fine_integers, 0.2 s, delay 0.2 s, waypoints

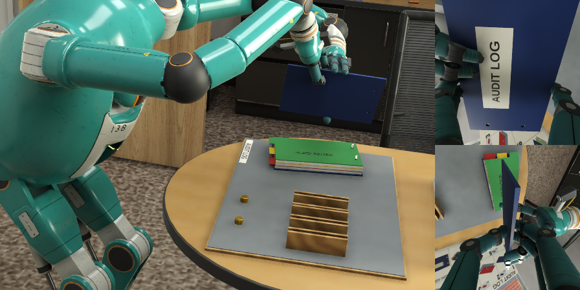R 564 131 1012, 17 57 -81, -33 80 50, 0, tips 0 -6 144, 12 9 146, -12 8 146. L 589 165 964, 30 -86 -41, -18 37 -91, 126, tips 0 79 143, 12 -80 143, -12 -80 143. Base. Camera 971 -1397 1521, -36 84 -40, 91 42 6
56393,13081,101161,-3924,27326,8245,0,0,-589,14441,1151,879,14564,-1152,834,14573,58863,16459,96362,-4792,24649,-16138,12610,0,7860,14306,1151,-8011,14286,-1151,-7965,14307,0,0,0

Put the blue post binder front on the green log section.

56385,13091,101273,-3943,27285,8264,218,0,-901,14474,1152,1187,14585,-1152,1124,14597,58831,16409,96385,-4782,24675,-16097,12610,0,4170,15085,1152,-4733,15178,-1151,-4802,15107,-58,27,0
